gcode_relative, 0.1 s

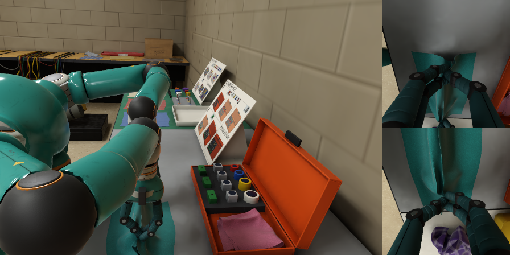R 371 -215 66, -1 0 -100, 100 -1 -1, 0, tips 0 -6 145, 12 6 147, -12 2 145. L 371 -42 66, 0 0 -100, 100 -1 0, 0, tips 0 4 143, 12 -3 146, -12 4 143. Base. Camera 377 -771 518, 16 93 -34, 99 -15 5

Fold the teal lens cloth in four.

T1 G91 G1 X-1.8 Y3.3 Z6.4
T2 G91 G1 X-1.6 Y3.2 Z6.4 A0.0 B0.0 C0.0 S0.5
